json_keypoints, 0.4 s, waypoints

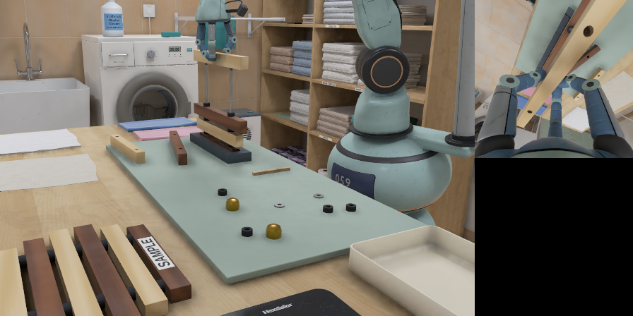R 319 -266 268, -7 1 -100, 98 -16 -7, 14, tips 0 -22 147, 5 10 141, -6 10 141. Base. Camera 1039 795 363, -58 -77 -28, -80 60 1
{"arm": {"points": [326.9, -267.5, 388.1, 302.0, -263.2, 269.5, 335.8, -268.7, 267.2], "thumb": [0.0, -22.4, 146.6], "index": [5.2, 10.0, 141.3], "middle": [-6.4, 9.9, 141.4]}, "base": [0.0, 0.0, 0.000]}

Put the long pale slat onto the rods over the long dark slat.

{"arm": {"points": [325.5, -267.2, 328.1, 307.7, -264.0, 209.1, 327.4, -267.2, 207.7], "thumb": [0.0, -4.1, 138.3], "index": [-1.9, -0.8, 134.4], "middle": [0.7, -0.9, 135.4]}}
